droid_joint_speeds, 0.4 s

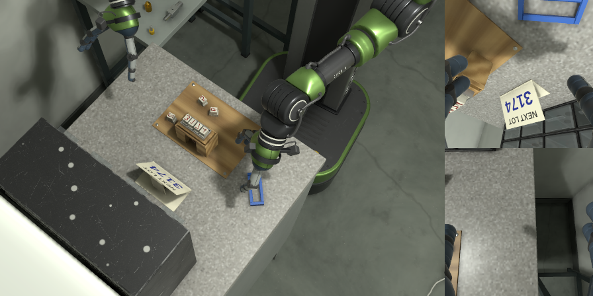R joints 34 -2 100 50 -89 47, 532 -373 170, 63 -8 -78, -5 -100 6, 126, tips 0 -75 146, 12 74 147, -12 74 147. L joints -18 8 86 -18 -58 -117, 577 44 116, 11 -34 -93, 85 52 -9, 100, tips 0 59 146, 12 -58 146, -12 -58 147. Torso joints 843. Camera 1011 249 1324, -34 -21 -92, -52 86 0

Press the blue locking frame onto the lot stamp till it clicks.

[0.00, 0.00, 0.00, 0.00, 0.00, 0.00, 0.00, 0.000, 0.000, 0.000, 0.000, 0.000, 0.000, 0.000, 0.000, 0.000, 0.15, -0.08, -0.40, -0.15, 0.67, 0.46, 0.20, 0.000, 0.000, 0.000, 0.000, 0.000, 0.000, 0.000, 0.000, 0.000, 0.000]
